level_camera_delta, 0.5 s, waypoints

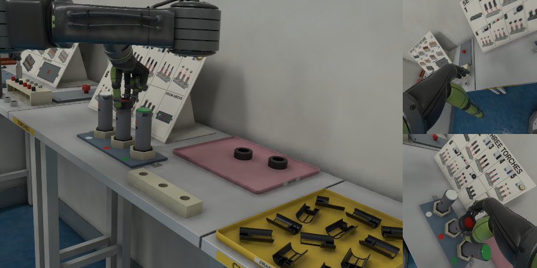R -174 297 1151, -1 100 0, 32 0 95, 40, tips 15 19 124, 24 75 125, 6 74 125, -10 42 57, -21 41 52. L -550 240 1318, 1 100 0, -46 0 -89, 96, tips 15 12 123, 21 -106 124, 4 -106 125, -13 -107 122, -28 -104 102. Base. Camera 422, 2 31 95, 100 -7 0

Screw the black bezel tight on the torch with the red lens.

R500500501499565499485t502517497i499491499m500493498r500501499l500500500 L499501501500500500500 B500500500
